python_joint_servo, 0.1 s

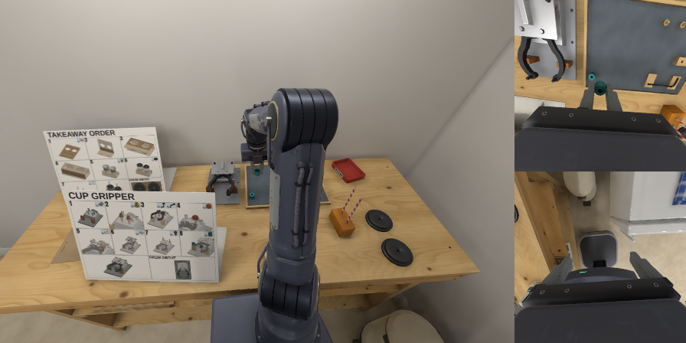R joints -39 18 -3 97 -16 78 41, 373 -49 254, 0 0 -100, 0 -100 0, 110. L joints 66 6 -31 94 7 61 -11, 37 620 149, 1 0 -100, 100 -3 1, 20. Torso joints 528. Base. Head 84 45. Camera -20 83 685, 7 70 -71, 99 -11 0
right.servo_j([-0.676, 0.317, -0.052, 1.686, -0.271, 1.358, 0.712])
right.gripper.move(0.110)
left.servo_j([1.149, 0.109, -0.549, 1.635, 0.122, 1.064, -0.187])
left.gripper.move(0.020)
torso.move(0.528)
base.move(0.000, 0.000, 0.000)
head.move(1.464, 0.784)

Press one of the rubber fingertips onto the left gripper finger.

left.servo_j([1.244, 0.126, -0.599, 1.623, 0.188, 1.078, -0.347])
left.gripper.move(0.000)
